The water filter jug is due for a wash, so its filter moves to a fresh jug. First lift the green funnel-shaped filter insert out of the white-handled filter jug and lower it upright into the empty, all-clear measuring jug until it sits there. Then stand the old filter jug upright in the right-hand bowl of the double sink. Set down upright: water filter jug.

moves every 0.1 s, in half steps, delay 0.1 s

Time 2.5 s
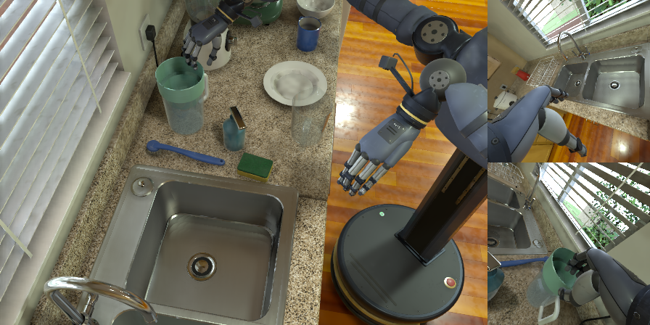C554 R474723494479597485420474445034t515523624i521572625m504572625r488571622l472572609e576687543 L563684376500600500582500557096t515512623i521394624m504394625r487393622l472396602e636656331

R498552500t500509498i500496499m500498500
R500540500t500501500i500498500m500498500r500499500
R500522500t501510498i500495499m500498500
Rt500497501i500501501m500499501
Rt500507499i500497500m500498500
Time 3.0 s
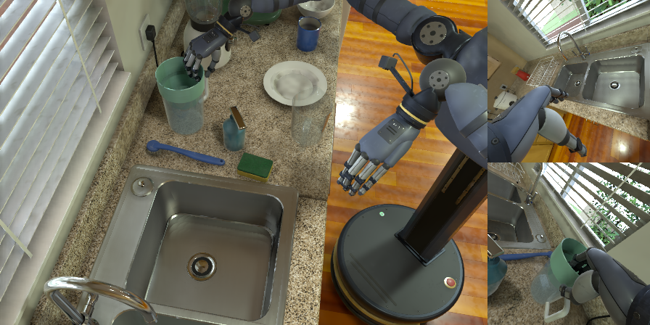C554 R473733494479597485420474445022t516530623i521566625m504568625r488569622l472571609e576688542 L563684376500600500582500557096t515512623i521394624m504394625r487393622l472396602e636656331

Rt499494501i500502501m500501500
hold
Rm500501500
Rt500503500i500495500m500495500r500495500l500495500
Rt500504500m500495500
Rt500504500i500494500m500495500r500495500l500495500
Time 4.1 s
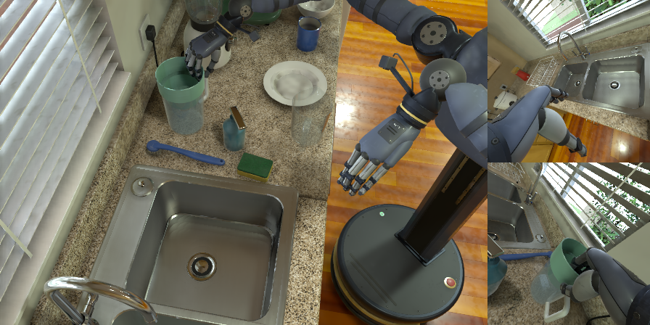C554 R473733494479597485420474445011t515532624i521557626m504559625r488559622l472562609e576688542 L563684376500600500582500557096t515512623i521394624m504394625r487393622l472396602e636656331

Rt500504500i500496500m500495500r500494500l500502500
Rt500504500i500501500m500495500
Rt500501500i500498499m500500499r500495500l501500500
Rt501515495i499490496m500498498
Rt503528487i498481492m500495496r501495498
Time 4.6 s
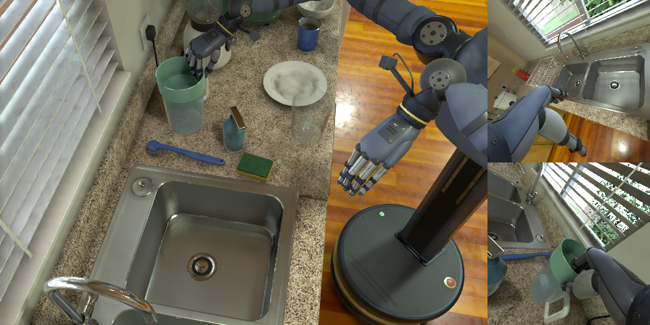C554 R473733494479597485420474445003t515536625i521555626m504552625r487552622l472562609e576688542 L563684376500600500582500557096t515512623i521394624m504394625r487393622l472396602e636656331

Ri499483493r501494497l500499500
Ri497482492m500495498
Rt500528487i492484493m501497499
R500492500m501498500
R500476502t501526488r501493497l500499500
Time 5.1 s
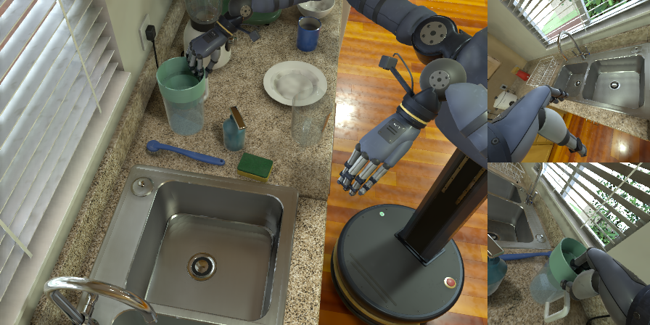C554 R473733494479597485420475445000t517538623i522553626m504550623r487551622l473561609e576688542 L563684376500600500582500557096t515512623i521394624m504394625r487393622l472396602e636656331

R502456502t500527488i494483492m500497499
R502442500t500529486i493482491
R504432500500500502500l500498500
R504426500t501531484i497479490m500496498r502492496
R502430500t502534481i498477488m500495497l500498500
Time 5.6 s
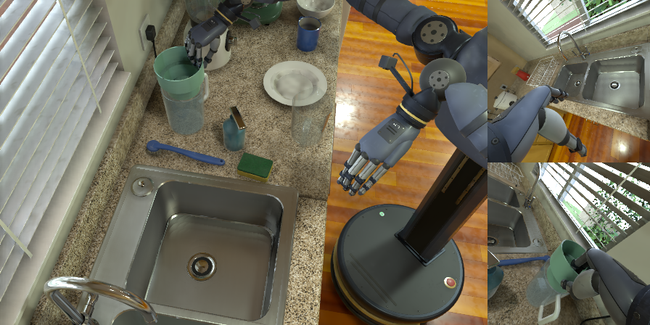C554 R474720494479597485420474445000t517538623i521553626m504549623r487550622l473559609e576687542 L563684376500600500582500557096t515512623i521394624m504394625r487393622l472396602e636656331

R500448500t503536480i498476487m500494496r502492496
R500470500l500498499
R500486500t502535480i498475487m501495497
hold
hold
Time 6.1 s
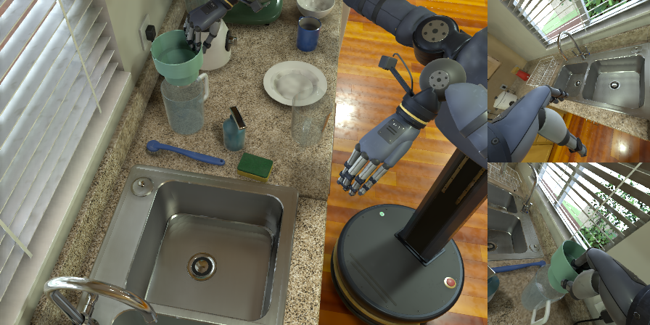C554 R473710495479597485420474445000t517539623i521553626m504549623r487549622l473557609e575688541 L563684376500600500582500557096t515512623i521394624m504394625r487393622l472396602e636656331

hold
R504478500
R514458499
R542456495500496502500
R573468493500492502500
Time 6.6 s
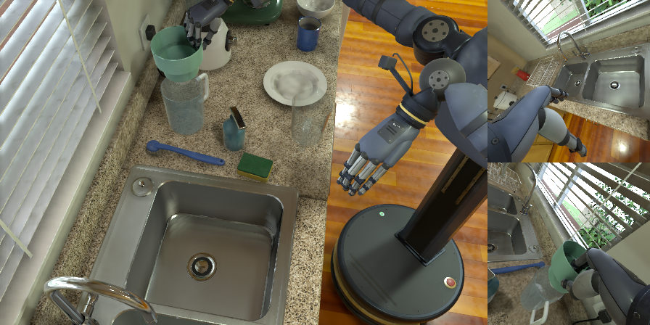C554 R475706495479597485420474445000t517539623i521553626m505549623r487549622l473557608e575687542 L563684376500600500582500557096t515512623i521394624m504394625r487393622l472396602e636656331

R595482493498486502500t501535481e575460546
R605492494498480502500
R609498492498476502500
R609500490498474502500
R607500488498472502500
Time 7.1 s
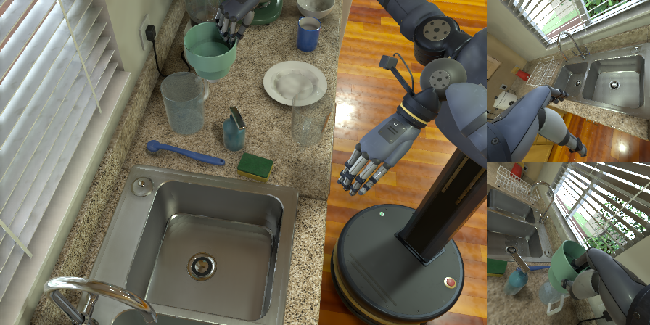C554 R499702493480596482430473434000t517539623i521553626m505549623r487549622l473557608e595677553 L563684376500600500582500557096t515512623i521394624m504394625r487393622l472396602e636656331

R607502488496470502500
R609502490496470502500t500534481l501500500
R609500492498470500500
R607498492498472500500
R605500492498472502500
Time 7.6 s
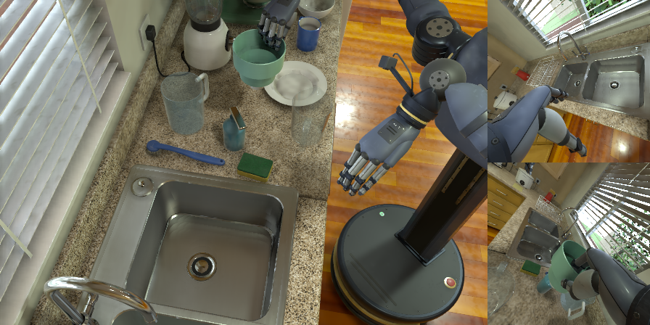C554 R529702490484595475450470419000t517539623i521553626m505549623r487549622l473557608e616677558 L563684376500600500582500557096t515512623i521394624m504394625r487393622l472396602e636656331

R605500492498474502500
R601504493498478500500
R589522495498484500500
R572540497498490500500
R544548499498494500500t499534481l499500500
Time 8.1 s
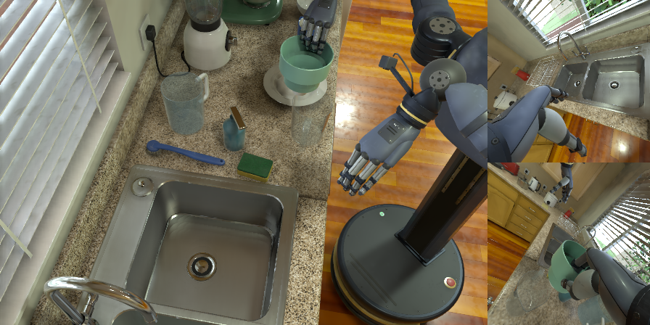C554 R557704488488595471468469411000t517539623i521553626m505549623r487549622l473557608e636683559 L563684376500600500582500557096t515512623i521394624m504394625r487393622l472396602e636656331

R518544499
R504526500
hold
hold
R502498500t498534482l501499500
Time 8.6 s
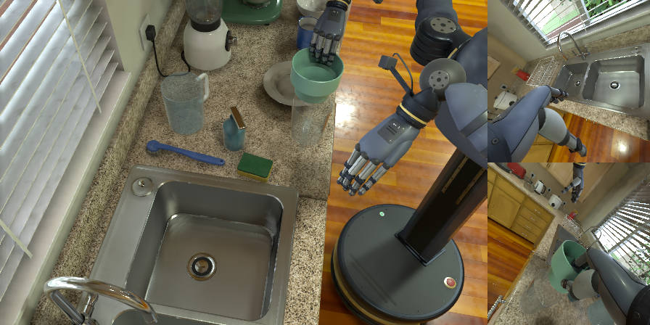C554 R563713488489595470470468410000t517539623i521553626m505549623r487549622l472557608e643687558 L563684376500600500582500557096t515512623i521394624m504394625r487393622l472396602e636656331

hold
hold
R502518500500500500500
R506538498500500498500
R508552497500500498500
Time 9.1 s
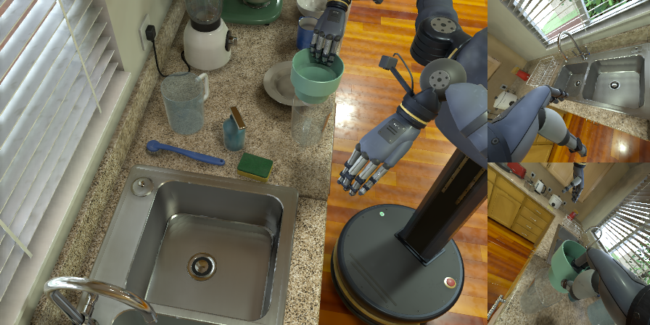C554 R563715488489595470470468410000t516539623i521553626m505549623r487549622l473557609e643687558 L563684376500600500582500557096t515512623i521394624m504394625r487393622l472396602e636656331

R506556496
R504554498
R502550500
R502540500
R502530498
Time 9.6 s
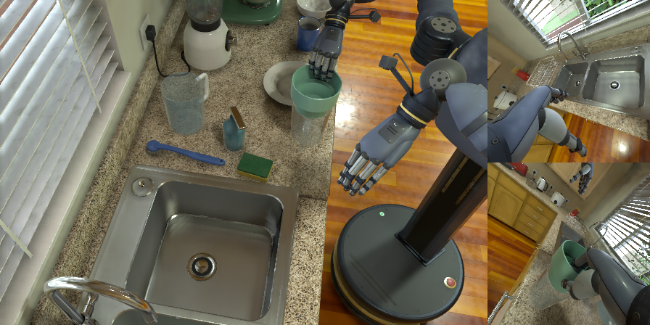C554 R564730488490595471470469410000t516539623i521553626m505549623r487549622l473557609e645690558 L563684376500600500582500557096t515512623i521394624m504394625r487393622l472396602e636656331

R500526498
R502524498t497533482r502492496l501499500
R502514500500500500500
hold
Rr501493496
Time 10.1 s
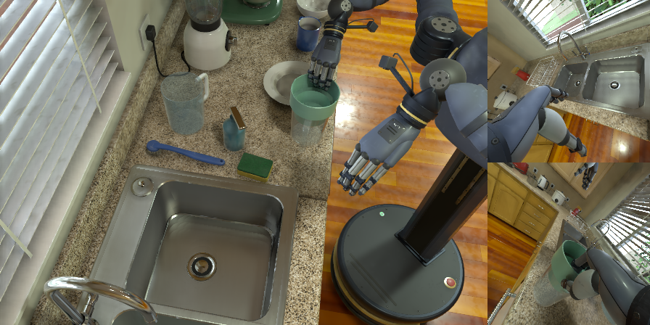C554 R564737488490595471470469410000t516539623i521553626m505549623r488549622l474556609e644691558 L563684376500600500582500557096t515512623i521394624m504394625r487393622l472396602e636656331

hold
Rt498525488i499480491m500496498r500495497
R500498498t498509497i500493498m500499500r500498499
R500494498t500499500i501501500m500501500r500501500l500501500
R500492500500500500500t500498500i501502500m500502500r500502500l500503500
R500488500t500498500i500503500m500504500r500503500l500503500
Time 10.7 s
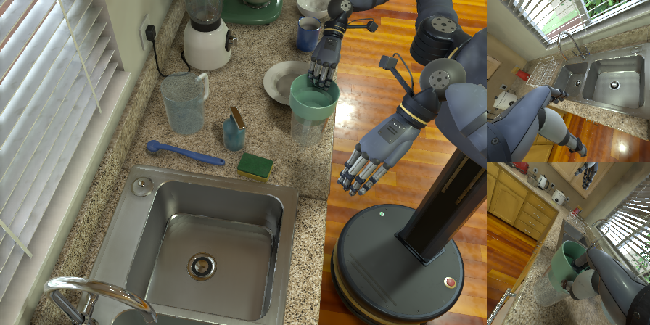C554 R564737487490595471470469410000t517537624i521554626m505549623r488549622l474556609e644691558 L563684376500600500582500557096t515512623i521394624m504394625r487393622l472396602e636656331

R500470500t499497500i500504500m500504500r500504500l500505500
R498448500t499488500i500514499m500514501r501514500l499512501
R498426500t499481500i500519499m500520502r501520500l499514501
R492414499t499485501m499518502r500515500l500512501
R470434500500506500500t499493500i500508500m499511501r500511500l500509500
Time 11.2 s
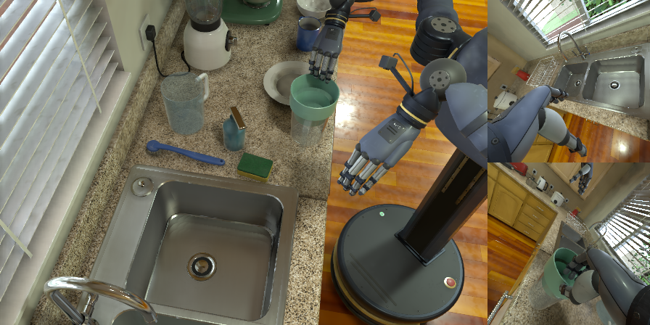C554 R564725488490595471470469410025t516526624i521568626m505563624r488563622l473569610e644689558 L563684376500600500582500557096t515512623i521394624m504394625r487393622l472396602e636656331

R444462502500512500500m499505500r499507500
R418486502498520500500
R402498501498526500500m500501500
R398504500500532502500
R402504501500536502500
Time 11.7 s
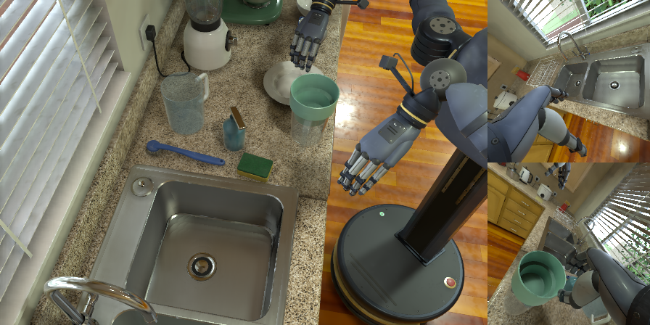C554 R547716488487595472457469415042t515519624i521576626m504575625r487576622l473578610e631683560 L563684376500600500582500557096t515512623i521394624m504394625r487393622l472396602e636656331

R408502501500536502500
R412502501500536504500
R412504501500538504500
R410504501500538504500
R410502499498536502500
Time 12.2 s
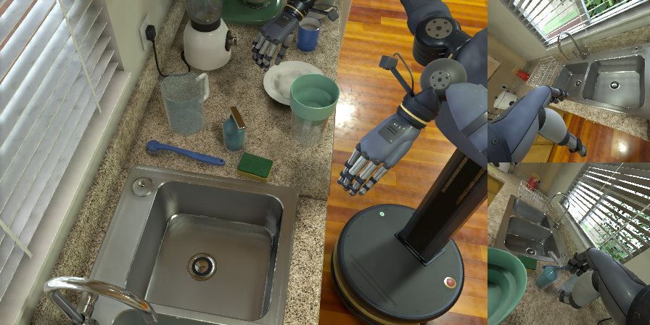C554 R521717488477595478432468434042t515518624i521576626m504575625r487576622l473578610e614673558 L563684376500600500582500557096t515512623i521394624m504394625r487393622l472396602e636656331

R410502499498536502500
R408502499500536504500
R406504499500536504500
R400506503500534502500
R395512504500530502500
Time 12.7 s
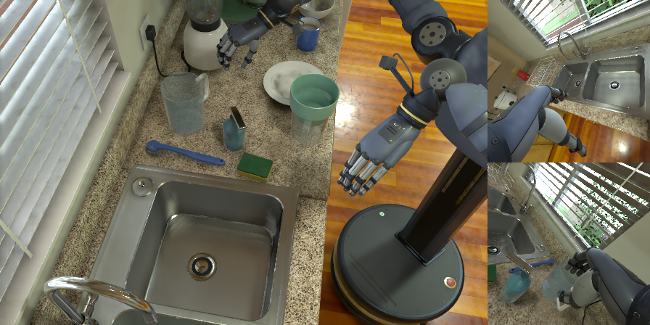C554 R495717487470594486414467460042t515518624i521576626m504575625r487576622l473578610e595671551 L563684376500600500582500557096t515512623i521394624m504394625r487393622l472396602e636656331

R409532505500522502500
R431552505502514502500
R460554503502508502500
R484546503
R498526502
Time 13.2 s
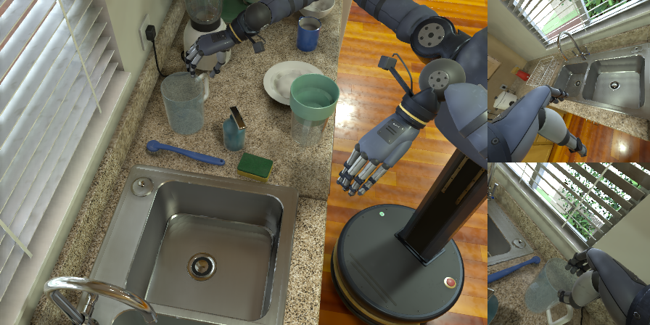C554 R474727488468594490409467476042t515518624i521576626m504575625r487576622l473578610e578685544 L563684376500600500582500557096t515512623i521394624m504394625r487393622l472396602e636656331

hold
hold
hold
R502520500t500503500i500495500m500496500r500496500l500498500
R502542500t500504500r500495500l500497500
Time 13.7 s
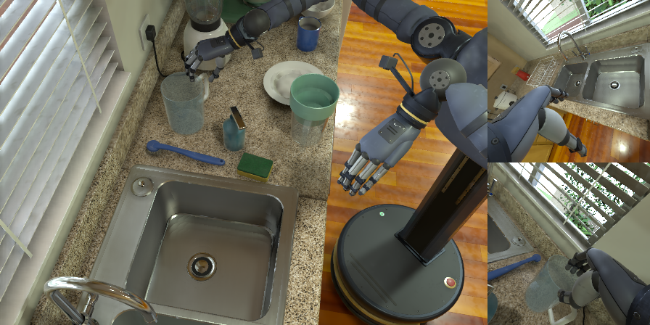C554 R474731488467594491409466476042t515518624i521576626m504575625r487576622l473578610e578686544 L563684376500600500582500557096t515512623i521394624m504394625r487393622l472396602e636656331

R500554498i500494500m500495500r500495500
R498556498t500504500m500496500r500496500l500497500
R498554498l500497500
R498542498t500499500i500499500m500501500l500496500
R500524500t500506499i500495499m500498500
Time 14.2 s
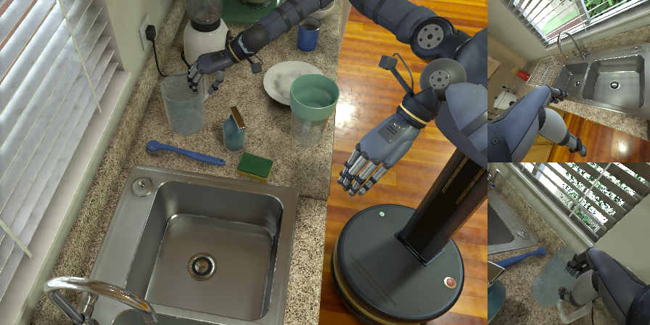C554 R473744488467594491409466476030t515524624i521569626m504569625r487569622l473573610e576689543 L563684376500600500582500557096t515512623i521394624m504394625r487393622l472396602e636656331

Rt500501500i500499500m500500501
Rt500506499i500497499m500498499
Rt500499501i500502500m500501500
Rt500501501i500497500m500495500r500496500l500496500
Rt500502501m500496501r500495500
Rt500504500m500495500r500495500l500501500
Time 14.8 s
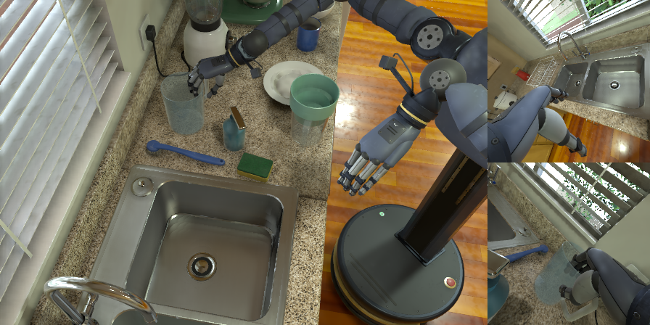C554 R473747488467594491409466476025t515527624i521566625m504567625r487568622l473570610e576690542 L563684376500600500582500557096t515512623i521394624m504394625r487393622l472396602e636656331

Rt500505500i500496500m500495500r500495500
Rt500504500i500496500m500494500r500495500
Rt500504500i500496500m500495500r500495500
Rt500504500i500496500m500494500r500495500
Rt500504500i500496500m500494500r500494500
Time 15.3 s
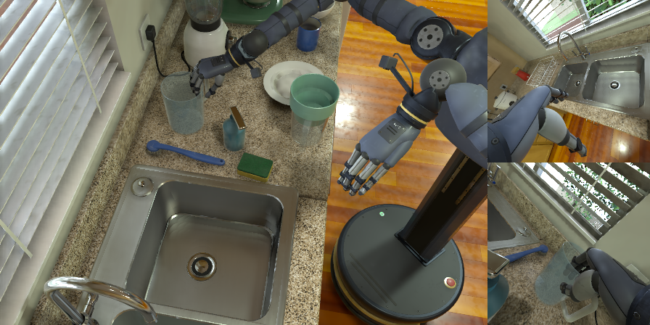C554 R473747488467594491409466476012t515533624i521560625m504559626r487560622l473571610e576690542 L563684376500600500582500557096t515512623i521394624m504394625r487393622l472396602e636656331

Rt500504500i500496500m500494500r500494500
Rt500504500i500495500m500495500r500494500
Rt499504500i501500500
Rt499501500i500499500m500499500r500498499
Rt501515494i499492496m500496497r501496498
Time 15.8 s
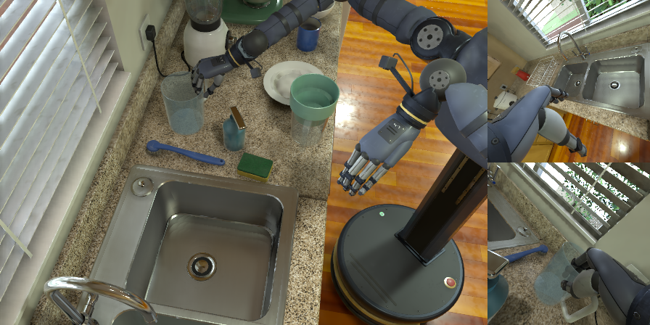C554 R473747488467594491409466476001t515537625i521556626m504551626r487553623l473571610e576690542 L563684376500600500582500557096t515512623i521394624m504394625r487393622l472396602e636656331

Rt504529486i498483493m501492495r501494497l500499499
Rt505538477i499478489m501489493l500498499
Rt505536479r501494497
R502496500i501477489l500498500
R502482500t503534480m499489494r501496498
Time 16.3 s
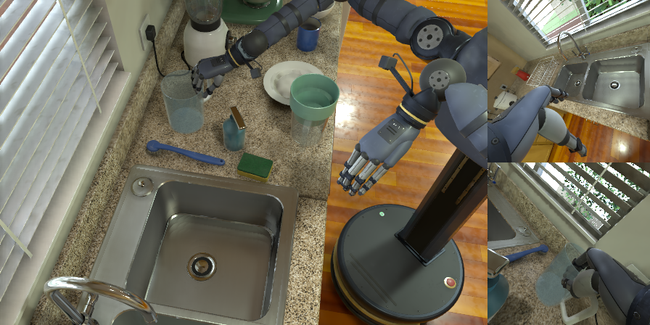C554 R473748488467594491409466476000t517542623i519555625m506550625r487551621l472570609e576690542 L563684376500600500582500557096t515512623i521394624m504394625r487393622l472396602e636656331

R500466498l500498500
R500450498i500477489l501498500
R502444498
R502448498
R500456500
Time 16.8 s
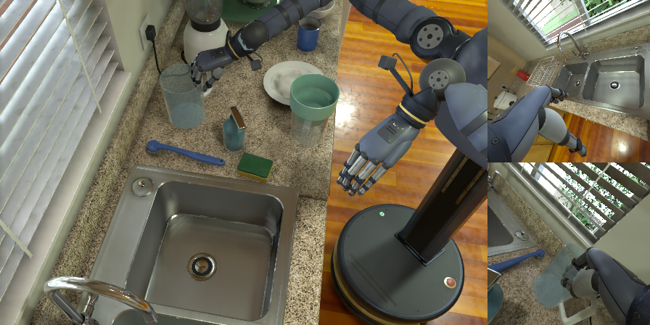C554 R473739488468594491409466476000t518541623i521555625m508550625r488551621l473567609e577688543 L563684376500600500582500557096t515512623i521394624m504394625r487393622l472396602e636656331

R500474500
R502492500500500502500
R502498500
hold
hold
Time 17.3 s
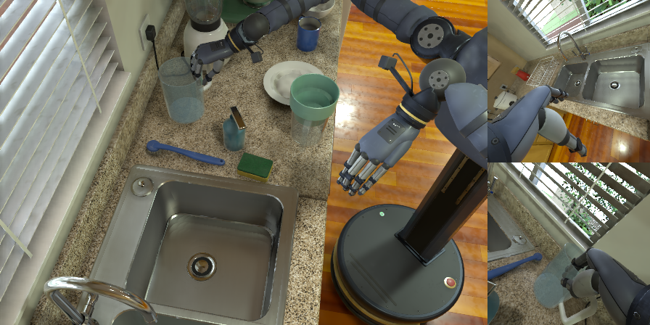C554 R473733488467594491409466476000t518541623i521555625m508550625r488551621l473567609e577687544 L563684376500600500582500557096t515512623i521394624m504394625r487393622l472396602e636656331

Rt501534480m497488493l500499500
hold
hold
R502496500m499489494l500498500
R502496498502500502500
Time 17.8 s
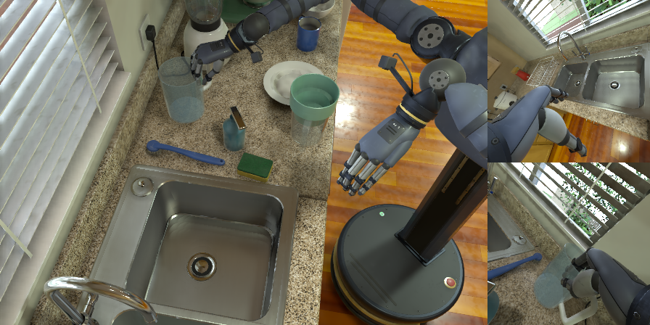C554 R473733488467594491409466476000t518541623i521555625m506549625r488551621l473566609e577687544 L563684376500600500582500557096t515512623i521394624m504394625r487393622l472396602e636656331

Rt501534480m500491495
Ri499477488m502494496
R500486498
R500468494
R494460473500502502500
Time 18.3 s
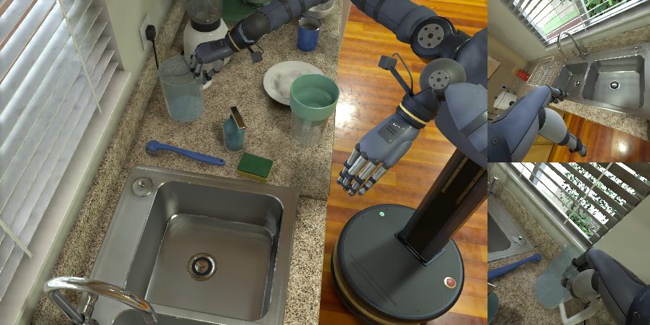C554 R473732488467594491409466476000t517541623i520555625m503549624r488551621l472565609e577687544 L563684376500600500582500557096t515512623i521394624m504394625r487393622l472396602e636656331

R482466441500504502500
R472480416500506500500t500534480m502492496l501498500
R469490401502510500500e437560433
R470496395502512502500e434554419
R472494392500512504500e437548409
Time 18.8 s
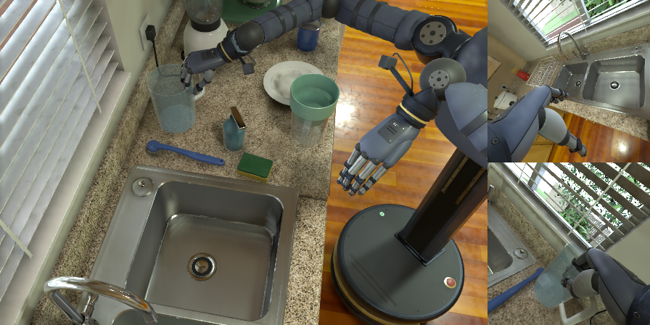C554 R467726468467594493408466482000t517541623i520555625m504549625r488551621l473564609e566698533 L563684376500600500582500557096t515512623i521394624m504394625r487393622l472396602e636656331

R478494392500514504500e441540401
R484492393502516502500e448530396
R494494391502516502500e456522396
R502496388502516504500t499533481i499476488r500497499e464514397
R512498391502518504500
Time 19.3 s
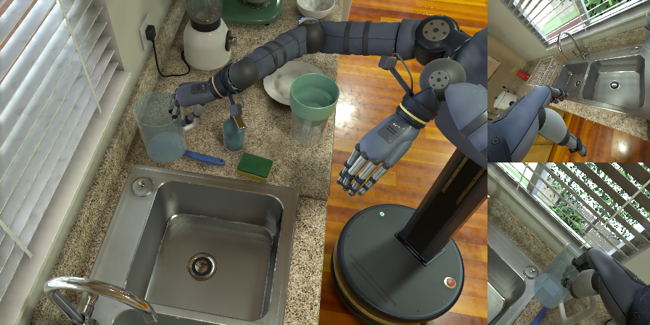C554 R462725439465594498406465495000t517541623i520555625m505549625r488551621l473564609e552708506 L563684376500600500582500557096t515512623i521394624m504394625r487393622l472396602e636656331

R524498393500518502500
R536500396500518502500
R544500399502516502500
R551500402502516502500
R553498402502516502500e505496404
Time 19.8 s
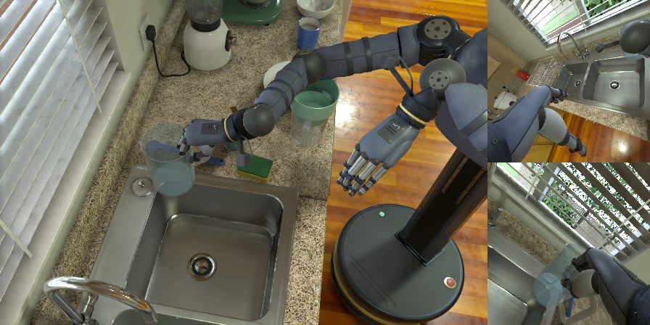C554 R471726410465593505407464511000t517541623i521555625m505549625r487551621l473564609e547710478 L563684376500600500582500557096t515512623i521394624m504394625r487393622l472396602e636656331

R554498400502514502500e509488402
R553498402500512502500t498533481r501496498e515488401
R553512406500512500500e525494404
R551532412502510500500e533502408
R546554423502506502500e534512424
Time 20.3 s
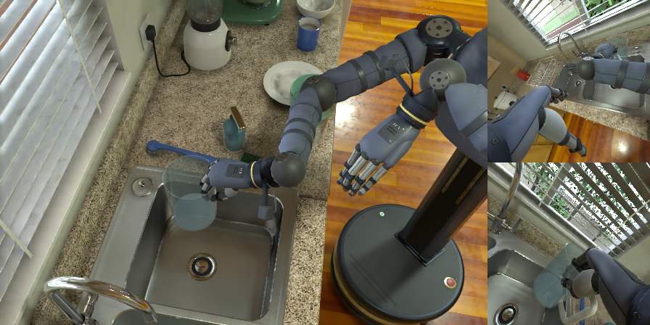C554 R485728383465593509409464522000t517541623i521555625m505549625r488551621l473564609e551709451 L563684376500600500582500557096t515512623i521394624m504394625r487393622l472396602e636656331

R537574437
R525590454
R514602473500500500500
R507604490t497533481l500498499
R504600498
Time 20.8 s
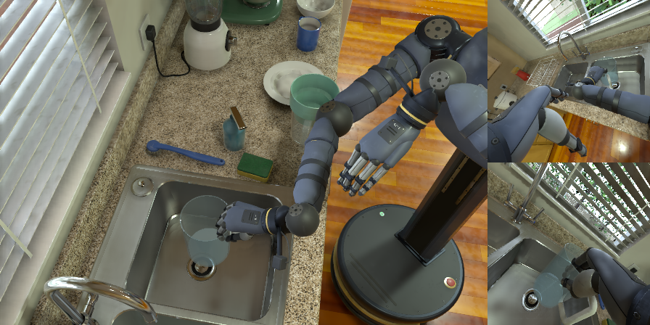C554 R493752370466593511410464524000t517541623i521555625m505549625r488551621l473564609e561716436 L563684376500600500582500557096t515512623i521394624m504394625r487393622l472396602e636656331

R502586502
R502566500
R500540500
R502514500
R502500502
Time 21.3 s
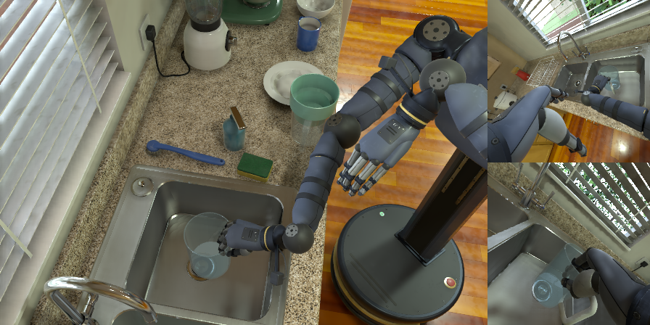C554 R493771370465593510410464524000t517541623i521555625m505549625r488551621l473564609e567723432 L563684376500600500582500557096t515512623i521394624m504394625r487393622l472396602e636656331

hold
Rt496533482l500499500
hold
R502498500 L502500500
R502506500e498502496 L502508500e500510500
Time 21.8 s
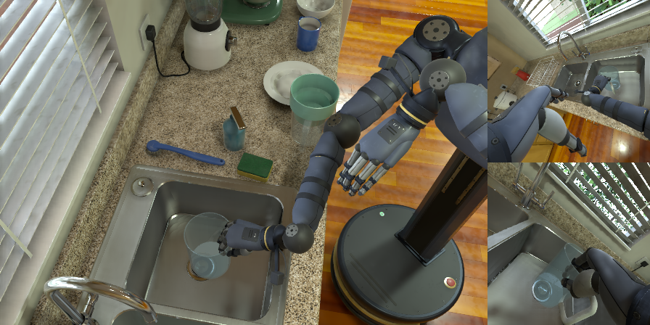C554 R493771370465593510410464524000t517541623i521555625m505549625r488551621l473564609e567723432 L563684376500600500582500557096t515512623i521394624m504394625r487393622l472396602e636656331

R500522500e498518496 L502524500e500524500
R500538500e500534496 L502540500e500538500
R500548498e504540494 L500550500e500544498
R500542500e502540496 L500544500e500542500
R502534500e500538500 L502538500e500540500
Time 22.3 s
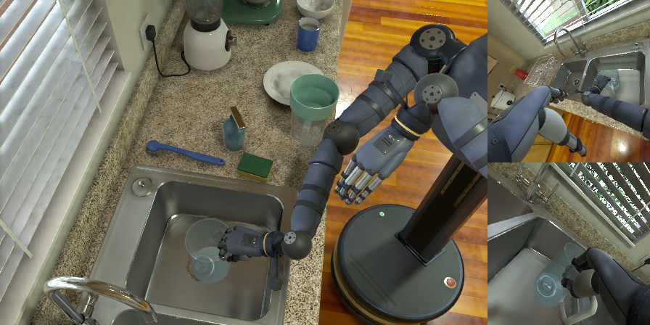C554 R493781370466593510410464524000t517541623i521555625m505549625r488551621l473564609e567729432 L563694376500600500582500557096t515512623i521394624m504394625r487393622l472396602e636663331

R502530500e500536500 L502534502e500536500
R502532500e500536498 L502534502e500536502
R502532500t495533481m500493496e498536500 L502532502e500536502
R500520500e496532504 L500522500e502530504
hold
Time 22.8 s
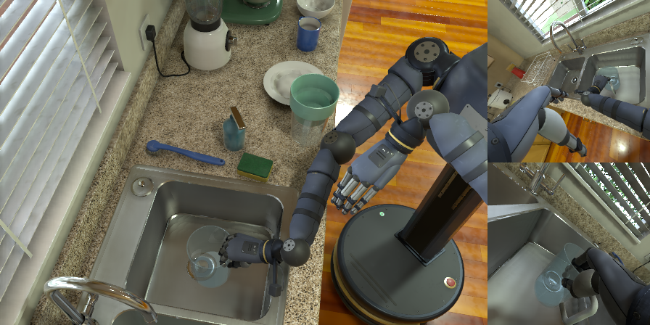C554 R493790370465593510410464524000t516541623i521555625m504549625r488551621l473564609e567740432 L563703376500600500582500557096t515512623i521394624m504394625r487393622l472396602e636674331

hold
R500506502
L500502500
hold
Rt497520491i499485494m501496498r500498499l500499500
Rt499504499i500497499m500499500r500499500l500499500
R502502502t500499500i500501500m500501500r500501500l500501500
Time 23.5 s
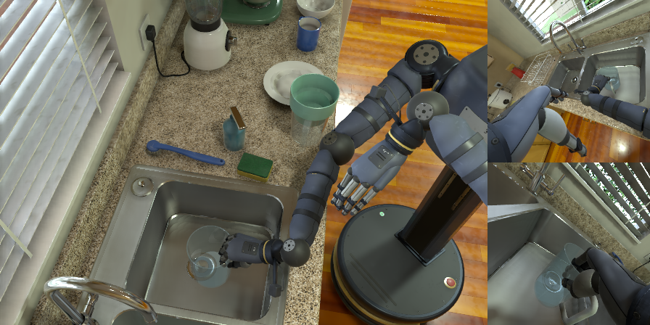C554 R493790370465593510410464524000t516541623i520556626m504549625r488551621l473564609e567742432 L563703376500600500582500557096t515512623i521394624m504394625r487393622l472396602e636675331

R502498502t500498500i500502500m500502500r500503500l500503500
R500490500t499497499i500503499m500504499r500504500l500504500
R500472500t499494500i500506500m500509500r500505500l500505500
R500450500t498484500i500514500m500516500r499515501l499509501
R500430500t499478500i500520500m500524500r499523500l497520501
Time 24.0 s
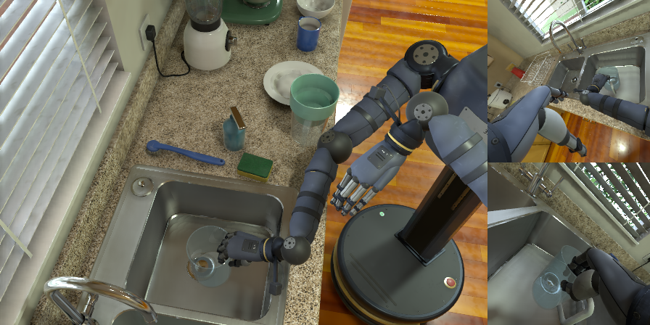C554 R493785370465593510410464524009t516535623i520561625m504557625r488556622l473569609e565741433 L563703376500600500582500557096t515512623i521394624m504394625r487393622l472396602e636675331

R504418500t499481501i500517500m500517500r500520500l498516501
R514414497m500513500r501513499l501508499
R523416494l502503499
R529420492l501500499e486468499
R531432490r500501500l500497499
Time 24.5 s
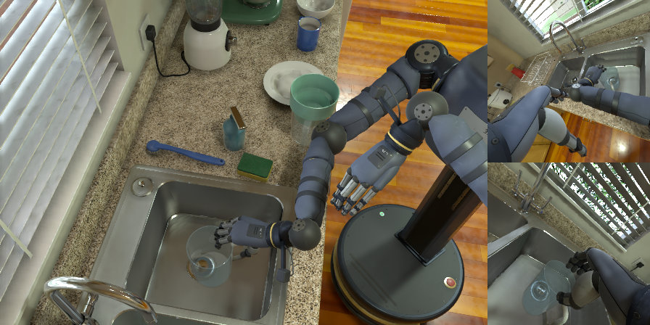C554 R496763369465593510410464524052t515513625i520581626m504579625r488580621l472588610e561735436 L563703376500600500582500557096t515512623i521394624m504394625r487393622l472396602e636675331

R523450494
R514468497l500497500
R506484498
hold
hold
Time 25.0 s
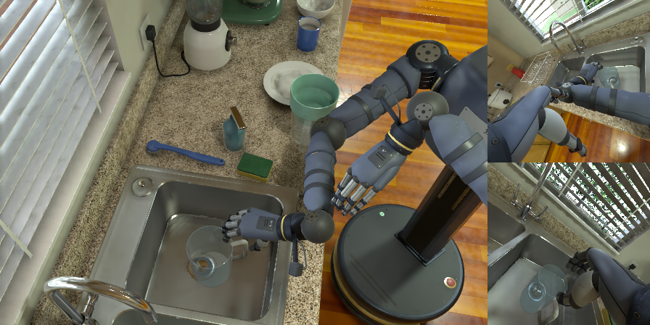C554 R501753368465593510410464524052t515513625i520581626m504580625r488581621l472583609e559730435 L563703376500600500582500557096t515512623i521394624m504394625r487393622l472396602e636675331

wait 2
R500502500
hold
R500502500
hold
R500500500
hold
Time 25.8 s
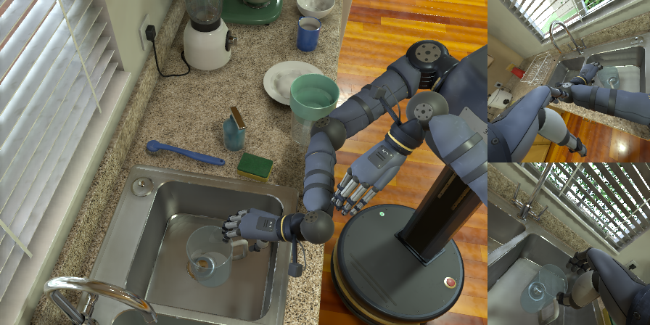C554 R501753368465593510410464524052t515513625i520581626m504580625r488581621l472583609e559731435 L563703376500600500582500557096t515512623i521394624m504394625r487393622l472396602e636675331

hold
hold
hold
hold
hold
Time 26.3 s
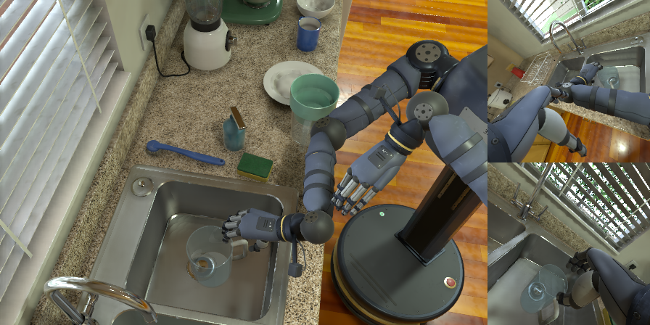C554 R501753368465593510410464524052t515513625i520581626m504580625r488581621l472583609e559730435 L563703376500600500582500557096t515512623i521394624m504394625r487393622l472396602e636675331

done
